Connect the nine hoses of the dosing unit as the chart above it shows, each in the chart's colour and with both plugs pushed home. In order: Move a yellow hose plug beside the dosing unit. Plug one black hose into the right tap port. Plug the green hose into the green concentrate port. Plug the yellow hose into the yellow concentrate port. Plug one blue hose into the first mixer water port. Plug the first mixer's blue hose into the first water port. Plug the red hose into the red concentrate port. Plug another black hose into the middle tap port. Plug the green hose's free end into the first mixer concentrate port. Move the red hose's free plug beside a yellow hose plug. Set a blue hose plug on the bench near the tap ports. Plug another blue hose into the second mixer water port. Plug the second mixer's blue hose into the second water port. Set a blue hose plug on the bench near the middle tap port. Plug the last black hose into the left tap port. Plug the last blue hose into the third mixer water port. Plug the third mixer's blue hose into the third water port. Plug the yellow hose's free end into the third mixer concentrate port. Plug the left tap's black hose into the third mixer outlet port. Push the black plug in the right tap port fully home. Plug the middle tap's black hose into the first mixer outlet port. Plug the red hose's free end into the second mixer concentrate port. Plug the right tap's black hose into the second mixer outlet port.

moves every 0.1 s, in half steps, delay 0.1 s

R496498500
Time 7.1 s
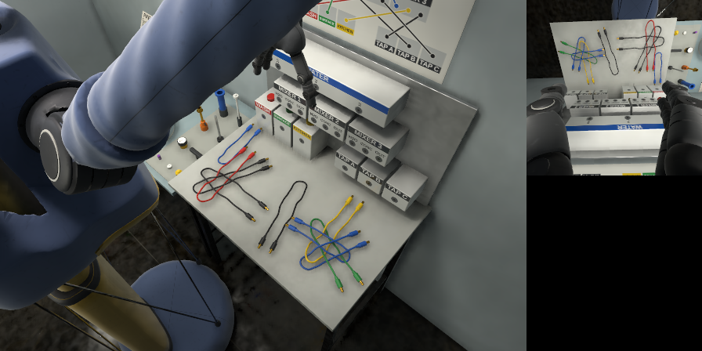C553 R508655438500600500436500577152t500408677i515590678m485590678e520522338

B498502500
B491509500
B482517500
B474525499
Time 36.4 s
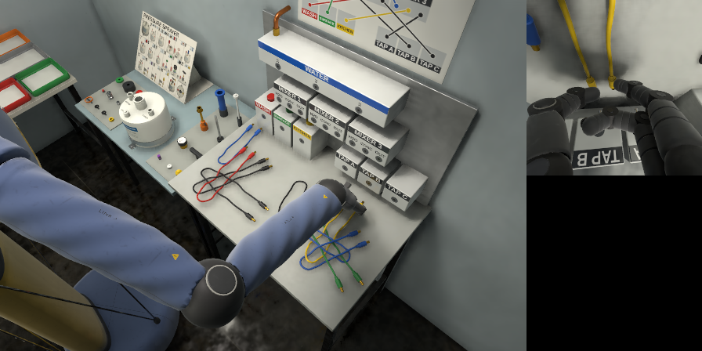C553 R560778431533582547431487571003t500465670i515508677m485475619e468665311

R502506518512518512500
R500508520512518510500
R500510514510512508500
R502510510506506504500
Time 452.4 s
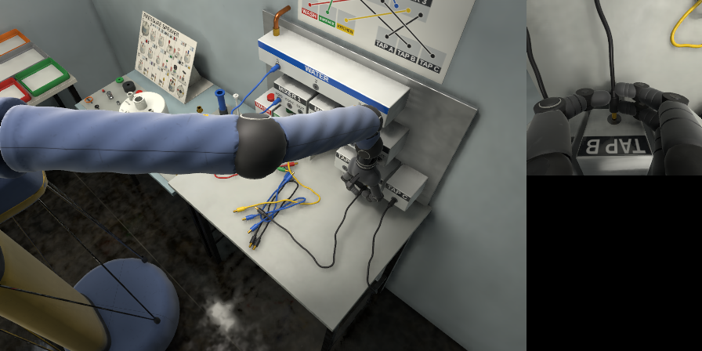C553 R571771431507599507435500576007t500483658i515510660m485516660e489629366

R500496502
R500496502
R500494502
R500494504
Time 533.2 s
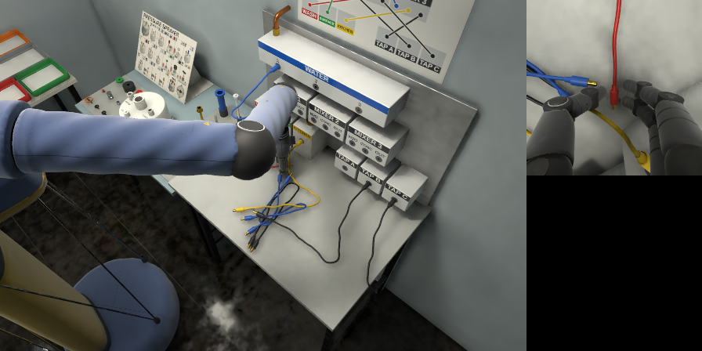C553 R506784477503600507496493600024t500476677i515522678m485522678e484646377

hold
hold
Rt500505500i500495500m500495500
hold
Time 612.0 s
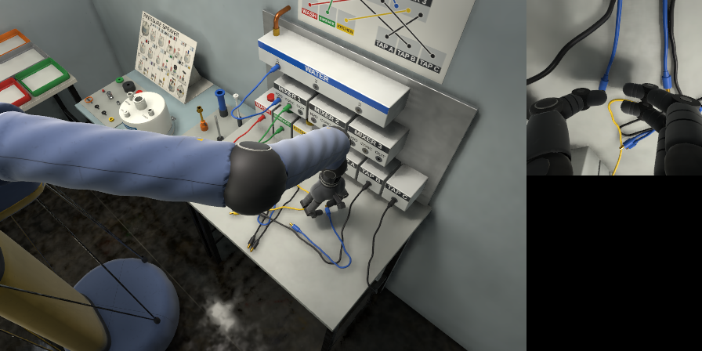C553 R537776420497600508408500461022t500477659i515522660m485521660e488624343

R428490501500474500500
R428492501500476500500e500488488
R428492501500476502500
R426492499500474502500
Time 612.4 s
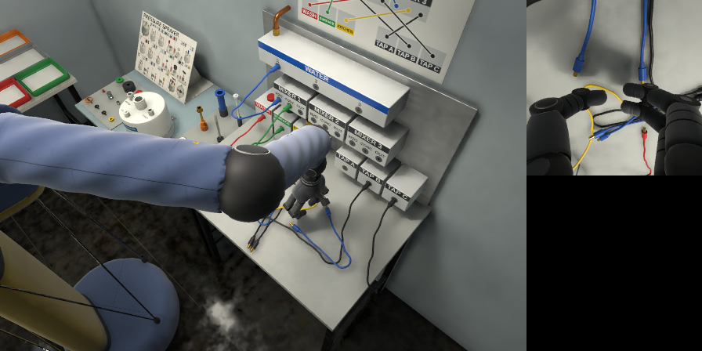C553 R522774420496600507417501445022t500477659i515522660m485521660e488620338

R424492495500474502500
R424494497500474500500
R424496501500476500500e498510492
R426500503500474502500e496522488
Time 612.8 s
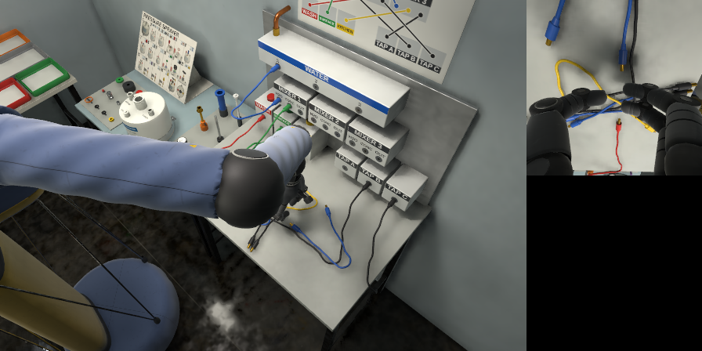C553 R506773420495600506429501430022t500477659i515522660m485521660e487618334

R428506501500474502500
R438510497500476500500
R450510497500480500500
R462510497500484502500
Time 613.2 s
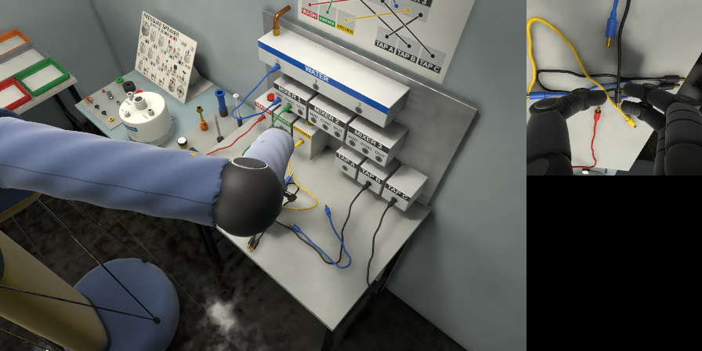C553 R493775420494600505443500418022t500477659i515522660m485521660e486620332

R474506499500490502500
R486502500
R494500500500498500500
hold
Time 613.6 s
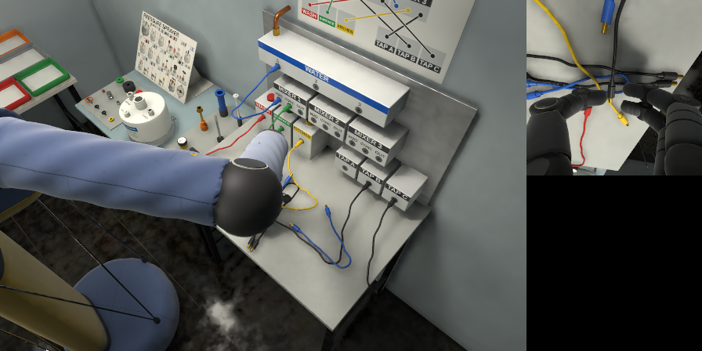C553 R488777419492600505448500415022t500477659i515522660m485521660e486621332

hold
R496500502500504498500
R496506504502508498500
R496514506504510498500
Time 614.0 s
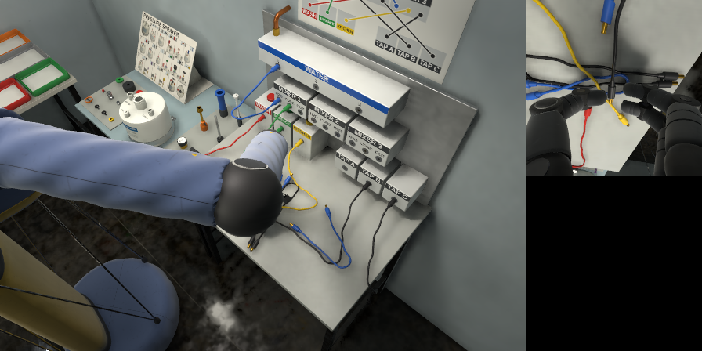C553 R488778420493600505447500415022t500477659i515522660m485521660e486622332

R498520506504512498500
R498518506504512498500
R496512504504510498500
hold
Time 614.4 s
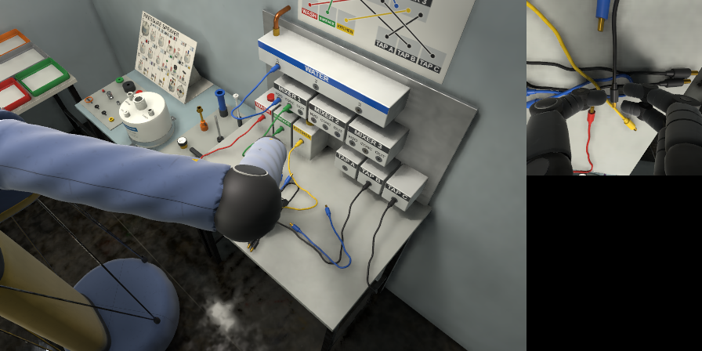C553 R488782421495600508440503420022t500477659i515522660m485521660e486625332

hold
hold
hold
R498500502
R498504502
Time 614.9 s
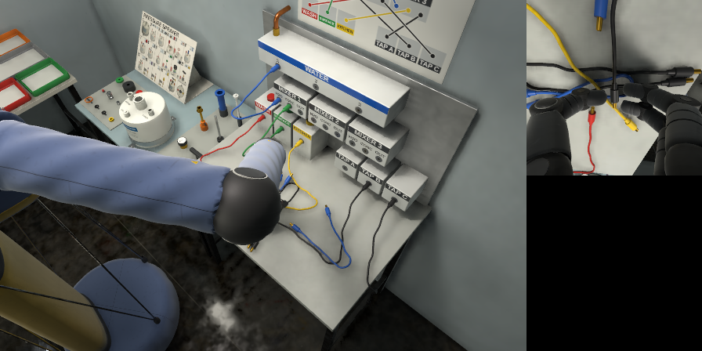C553 R488782421495599509439504421022t500477659i515522660m485521660e486625331

R496506502
R496506502
R496506500500500498500
R498508500
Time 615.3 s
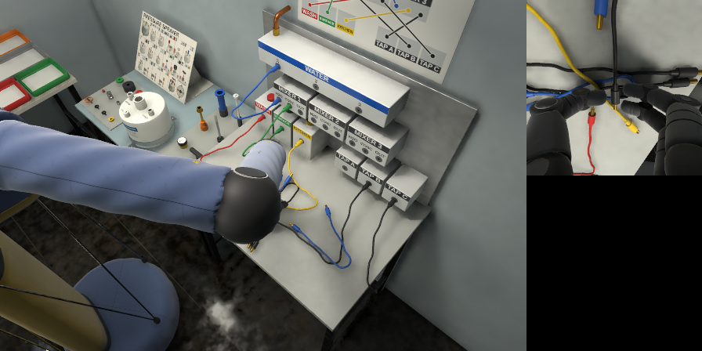C553 R488784421495599509439504421022t500477659i515522660m485521660e486627332

R496508500
R498508500
R498506500
R498506500
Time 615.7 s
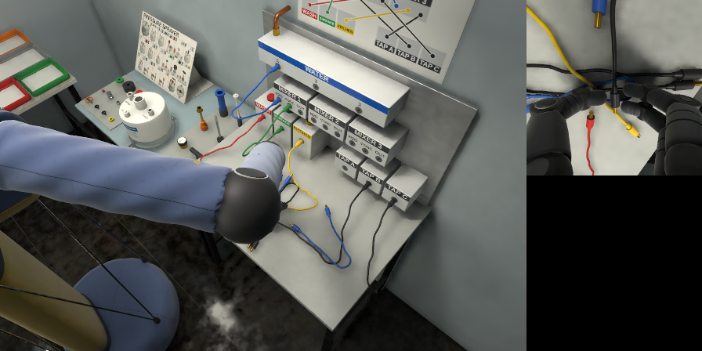C553 R488786421496600509439504421022t500477659i515522660m485521660e486628333

R498504500
R498496500t500499500
hold
hold
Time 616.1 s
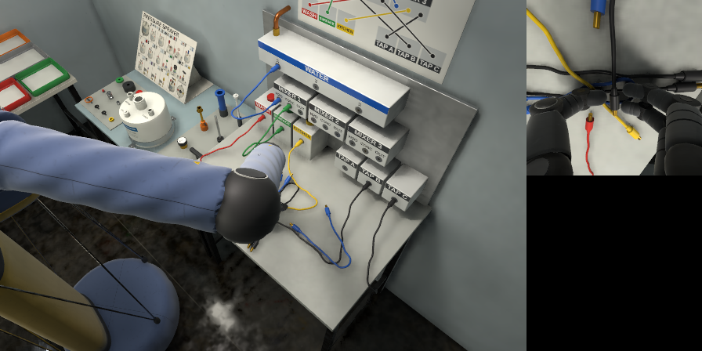C553 R488787421496600509439504421022t500477659i515522660m485521660e486628333

hold
hold
hold
Rt500502500i500499501m500499500
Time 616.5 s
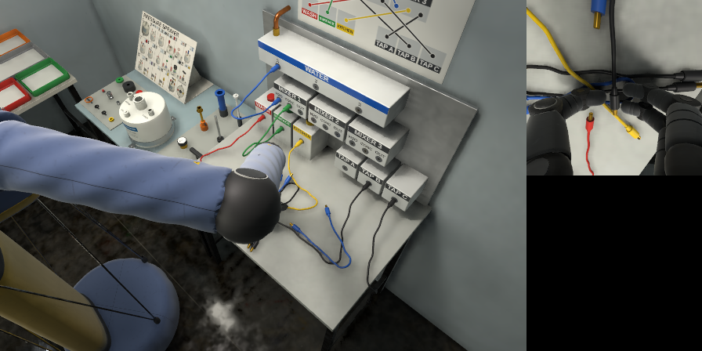C553 R488787421496600509439504421022t500477659i515522660m485521660e486628333

R496498502t500505500i500495500m500495500
hold
Rt500504500i500495500m500495500
Rt500503500i500495500m500495500
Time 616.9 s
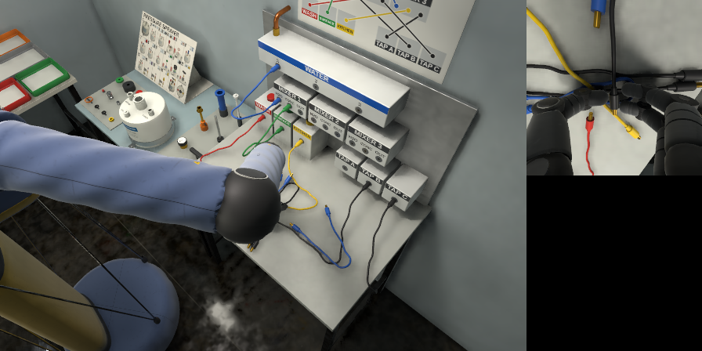C553 R488787421496600509439504421015t500481659i515519660m485518660e486628333

Rt500503500i500495500m500495500
R498498500t500498500i500495500m500501500
Ri500495500m500502500
Ri500495500
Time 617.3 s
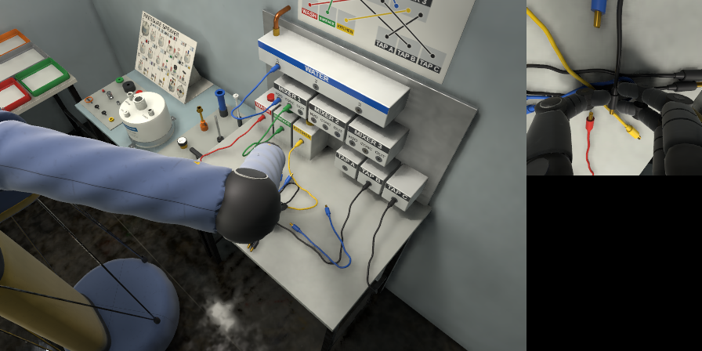C553 R488787421496600509439504421009t500483659i515514660m485514660e486628333

Ri500495500
R498498500i500495500
Ri500495500
R498500502t500502499i500499499m500499499
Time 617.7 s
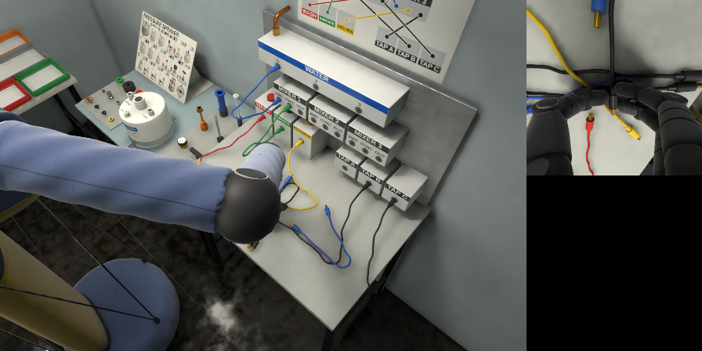C553 R488787421496600509439504421010t500480659i515509661m485516660e486629333

Rt500505498i500498498m500497499
hold
hold
hold
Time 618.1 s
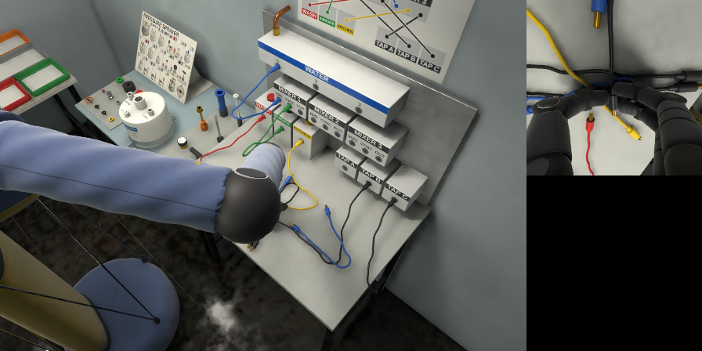C553 R488788422496600509439504421008t500482658i515508660m485516660e486629333

hold
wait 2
R498494500
R496492500
R496490498
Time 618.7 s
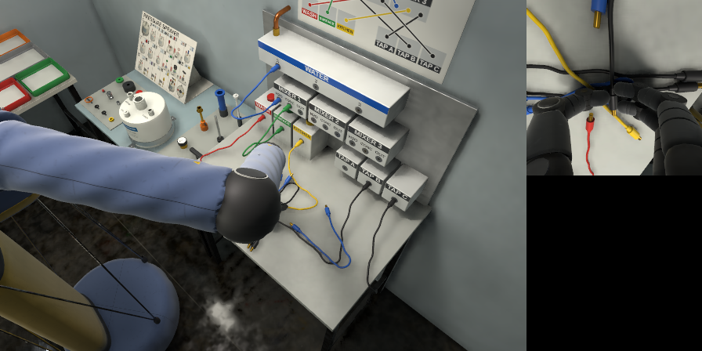C553 R488787422496600509439504421008t500482658i515508660m485516660e486629333

R498486496
R498484496
R498484496
R498488496
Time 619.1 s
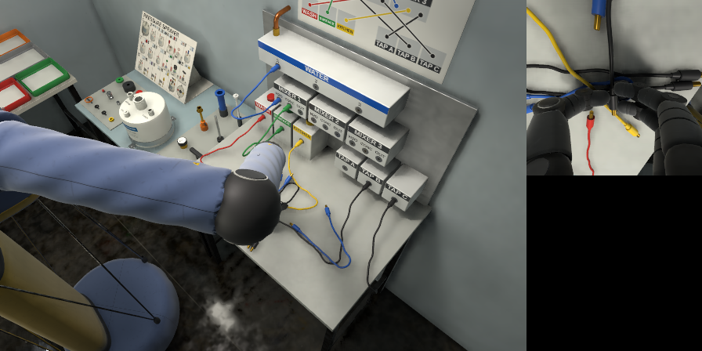C553 R488785421496600509439505421008t500482658i515508660m485516660e485628332

R498490496
hold
hold
hold
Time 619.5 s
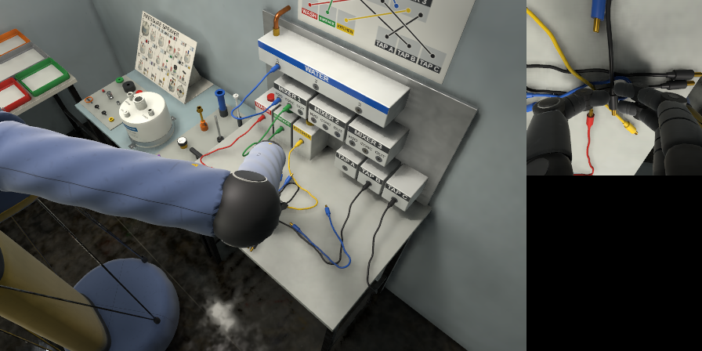C553 R488784420496600509439505421008t500482658i515508660m485516660e485627330

R500496492498498500500t500505498i500496498m500496498
R502494484498496500500t500506498m500495498
R505494474498494502500i500495498
R509494466498494502500t500506497
R511492462498494502500m500495498
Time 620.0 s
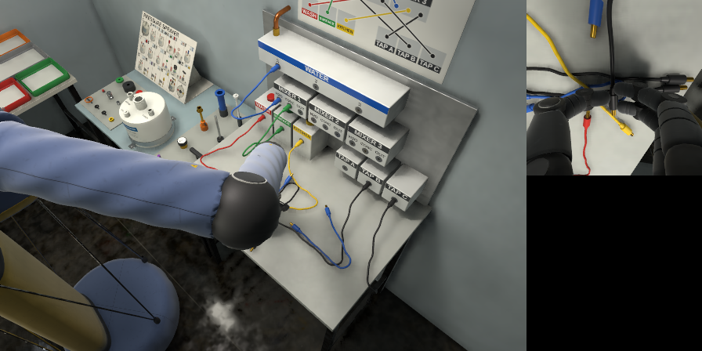C553 R489783417495600507441503419007t500483659i515508660m485515660e485626329

R509492462496492502500i500494497e494502476
R509494464496492502500e489512470
R509498464498494502500
R511500464498494500500
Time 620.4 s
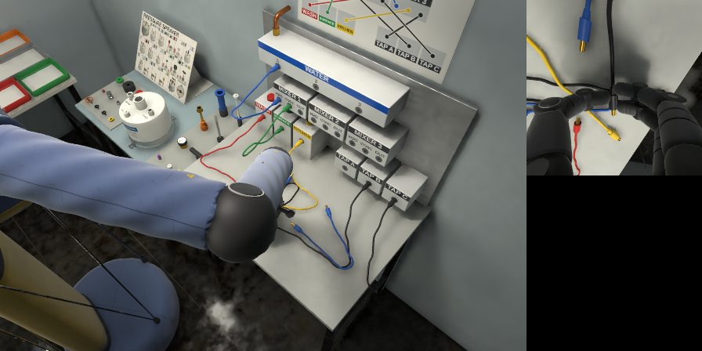C553 R492783409493600505446501416006t500483659i515508661m485515660e483626323

R511502466498492500500
R511502466498492500500
R513504466500492500500
R513504466500492500500
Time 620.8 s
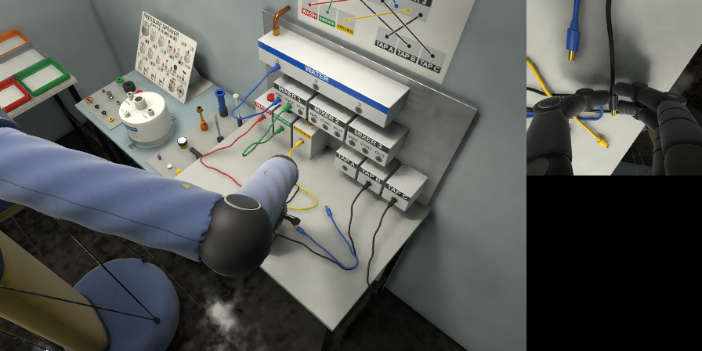C553 R495784401492600504450499413006t500483659i515508661m485515660e482626318

R511506464500494500500
R509510466500494498500
R509514470
R508514482500498500500
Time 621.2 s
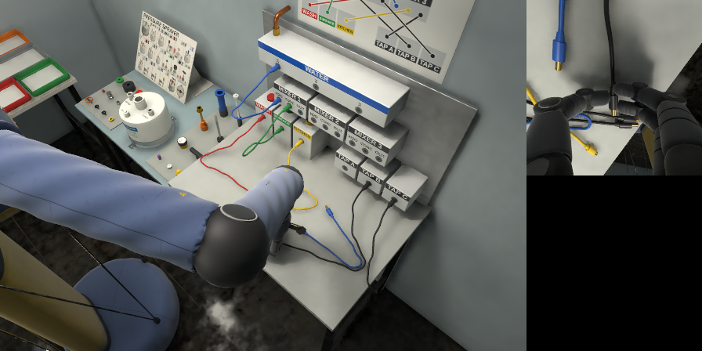C553 R498786394492600504455500411006t500483659i515508661m485515660e480626314

R504512490
R500506496
hold
hold
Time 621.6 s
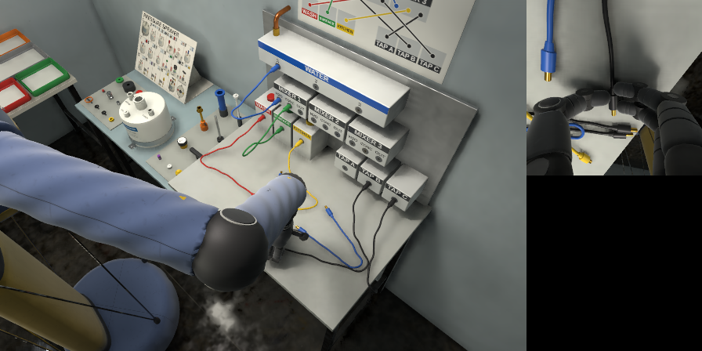C553 R499789391492600504456500410006t500483658i515508660m485515660e480627314

hold
Rt500503498i500499498m500498498
Rt500497500i500508500m500504500
Rt500494500i500510499m500507500
Rt500493501i500512500m500507501
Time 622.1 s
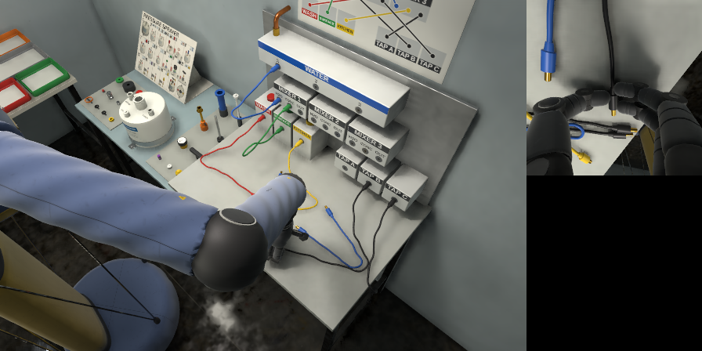C553 R499789391492600504456500410008t500482658i515510660m485516660e480627313

Ri500509500m500505500
R496496502t500498500
hold
hold
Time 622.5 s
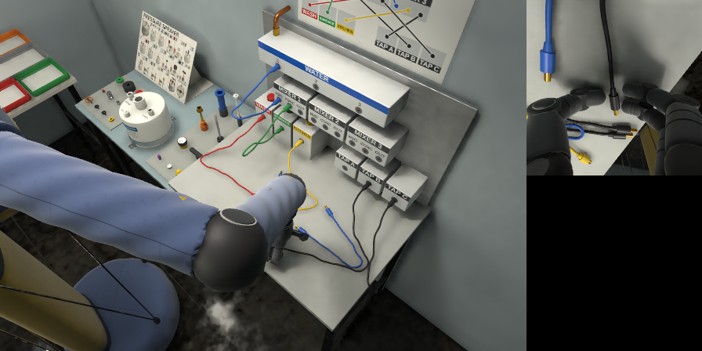C553 R499789391492600504456500410024t500476659i515522660m485522660e480627313

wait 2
R498494500
R498492500
R498488500
R498482500
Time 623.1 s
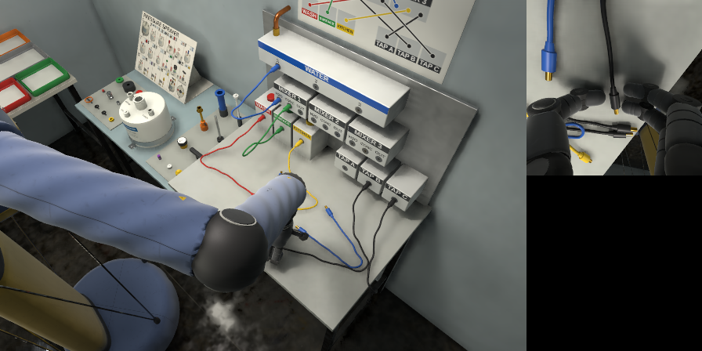C553 R499788391492600504456500410025t500476658i515522660m485523660e480627313

R496476500
R496474500
R496482500
hold
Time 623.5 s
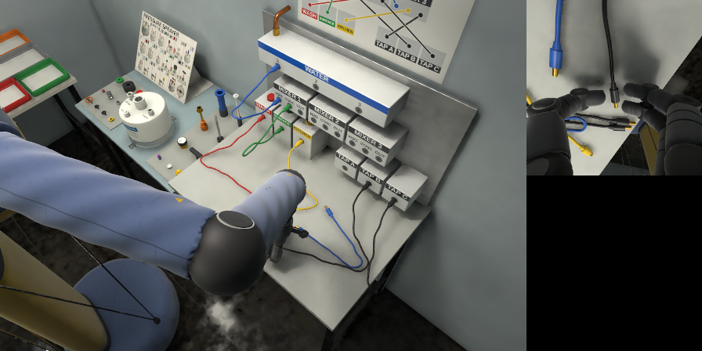C553 R499784391492600504456500410025t500476658i515522660m485523660e479625311

hold
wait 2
R502490502
R506484504500502500500e504492508
R512478508500504500500
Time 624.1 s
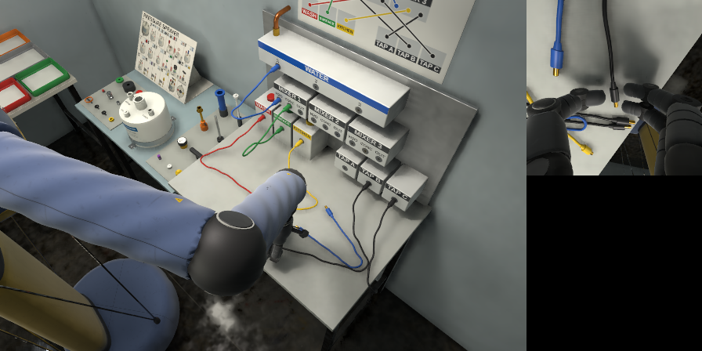C553 R499784391492600504456500410025t500476658i515522660m485523660e479625311

R518476512500506500500
R528482515500512500500
R538488521500516498500
R540494523500518498500
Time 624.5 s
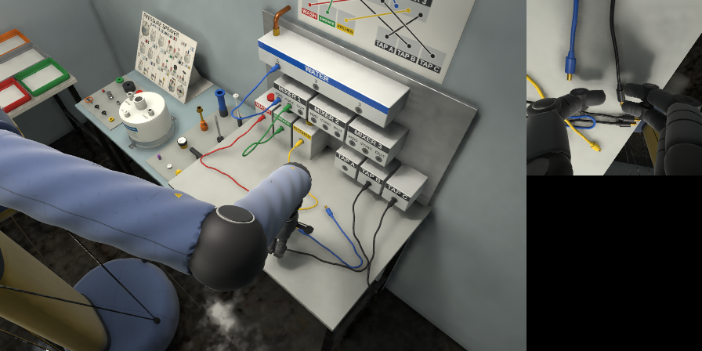C553 R504780393492600504451500413025t500476658i515523660m485523660e480623312

R540498521500520500500
R542500521500520500500
R540500523500520498500
R534504521500516498500
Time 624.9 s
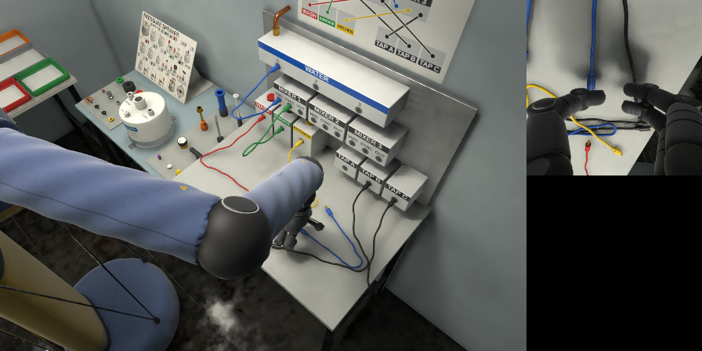C553 R513780398493600505439500421025t500476658i515522660m485523660e482624318

R528506517500512498500
R520504514500508498500
R512502510
R504500504500502500500e504502514
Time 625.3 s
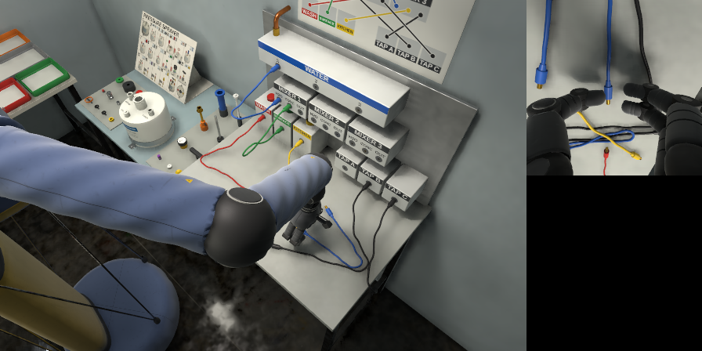C553 R520782402494600506432500427025t500476658i515522660m485523660e483627323

hold
hold
hold
R500500500
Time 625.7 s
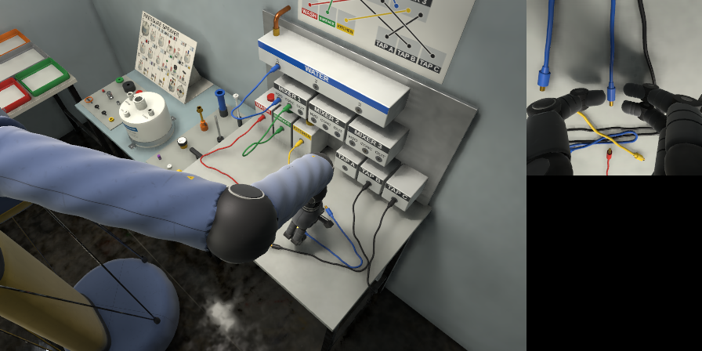C553 R521782402494600506431500428025t500476658i515522660m485523660e484626324

R500504502502498500500
R502510506
R502512506502496502500
R500510506
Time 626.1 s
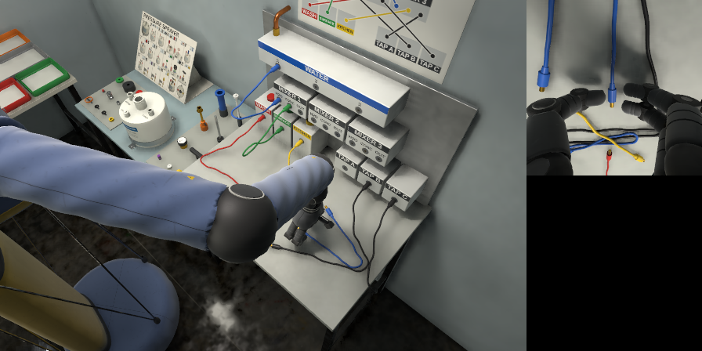C553 R522783403493600507432500427025t500476658i515523660m485523660e484627325

R498508502502498500500
hold
R498498500
R498496502500500500500
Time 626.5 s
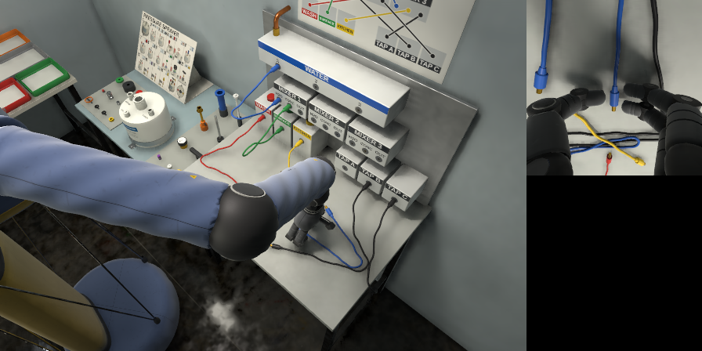C553 R522786403492599508433501426025t500476658i515523660m485523660e484629326

hold
hold
R498500500
R496504500
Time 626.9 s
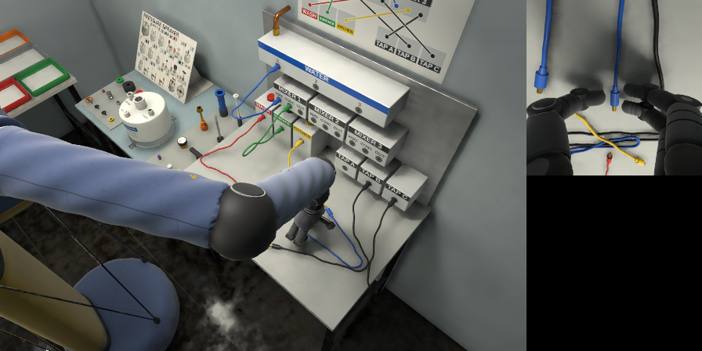C553 R522786404492599508433500426025t500476658i515523660m485523660e484629326

R496506500
R496506500
R496506500500498500500
R496506500
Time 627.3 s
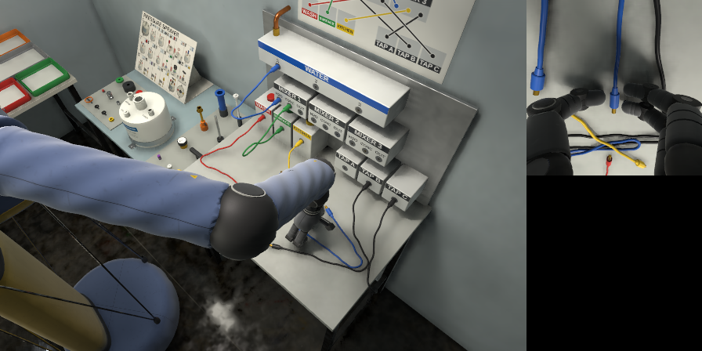C553 R522788404492599508433500426025t500476658i515523660m485523660e484630327

R498506500500500500500
R498506500
R496506500
R496494500
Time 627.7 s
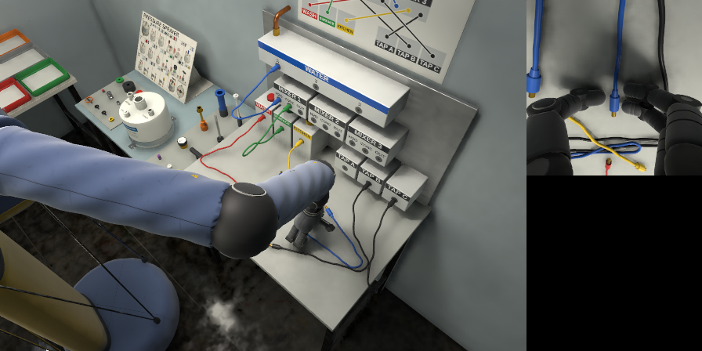C553 R522790404492599508433500425024t500476658i515522659m485523660e484631328

R498494500i500501502
hold
hold
hold
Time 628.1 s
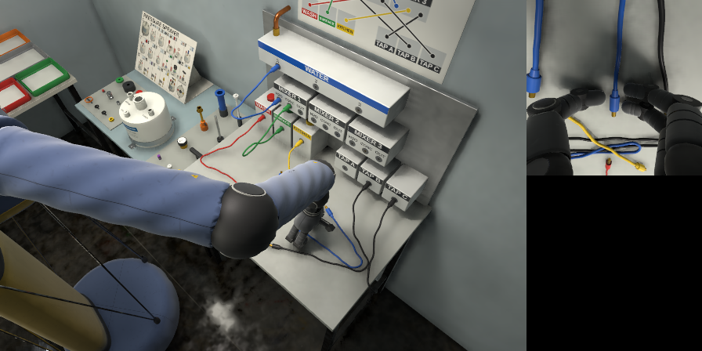C553 R522789404492599507433500425025t500476658i515523660m485523660e484631328

hold
Rt500505500i500495500m500495500
hold
R496496500t500505500
Rt500503500i500496500m500495500
Rt500503500i500496500m500495500
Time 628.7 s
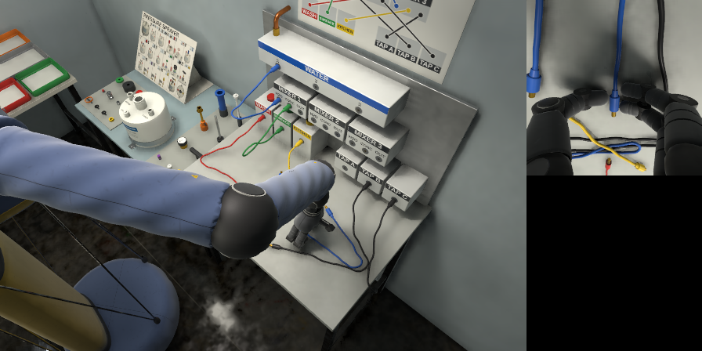C553 R522789404492599508433500425016t500480658i515518660m485519660e484631328

Rt500503500i500496500m500495500
R498498500t500499500i500496500m500501500
Rt500498500i500496501m500501500
R496500500i500496501
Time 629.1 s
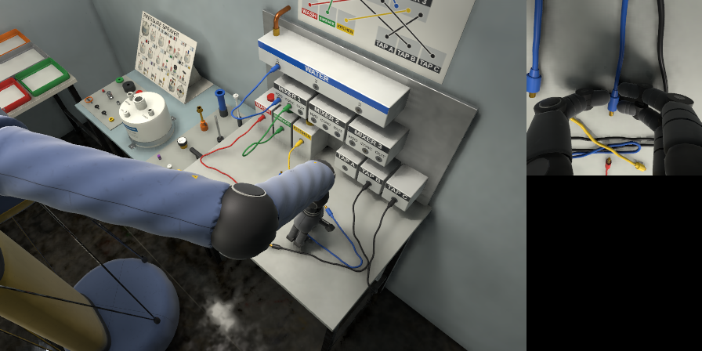C553 R522789404492599508433500425010t500482659i515514660m485515660e484631328

Ri500495500
Rt500502499i500500499m500499499
R498498500t500505498i500499499m500497499
hold
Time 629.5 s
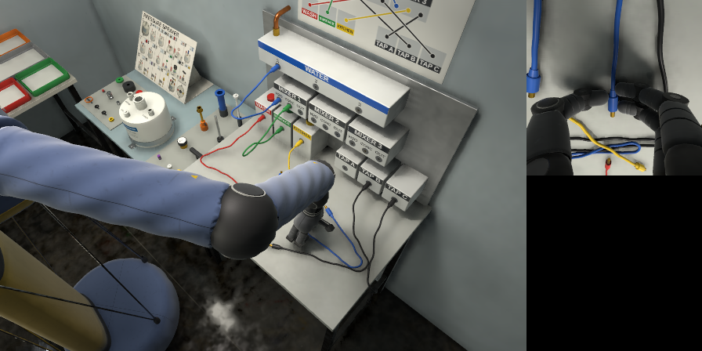C553 R522790404492599508433500425011t500480659i515510660m485516660e484631328

hold
hold
R498494500t500504498i500498499m500497498
R498490500t500507497i500496498m500495497
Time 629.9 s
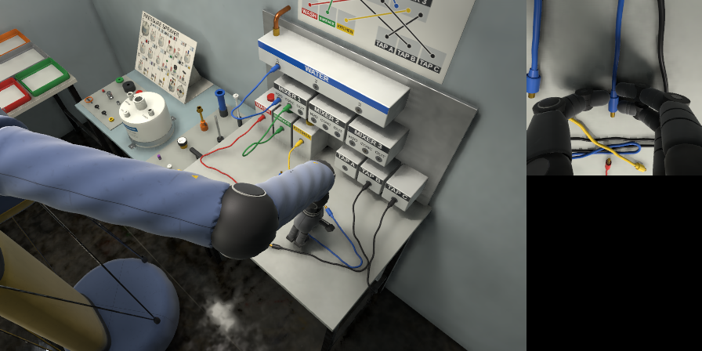C553 R522790404492599508433500425009t500482658i515511659m485516660e484631328

R498486500t500508496i500494497m500493497
R498484500
R498484500
R498488500
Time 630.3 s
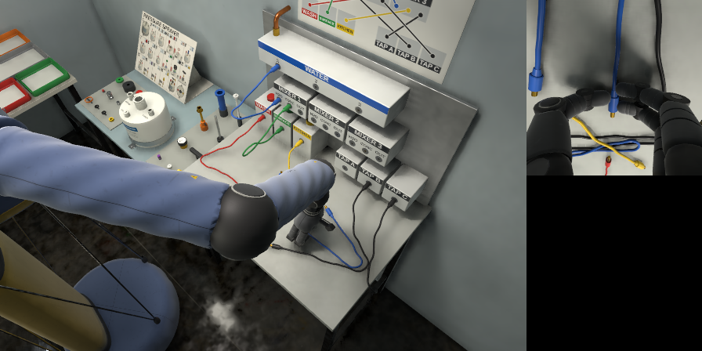C553 R522788403492599508433500425007t500483658i515511659m485515660e484630327

R498492500
hold
hold
hold
hold
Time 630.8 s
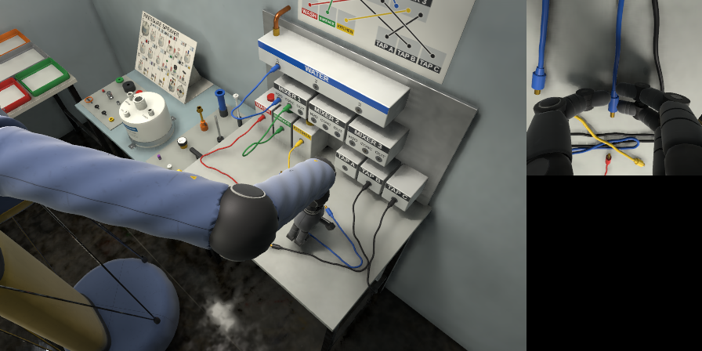C553 R522787403492599508433500425007t500483658i515511659m485515660e484630326

hold
hold
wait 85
R496494502
R494488504500502500500
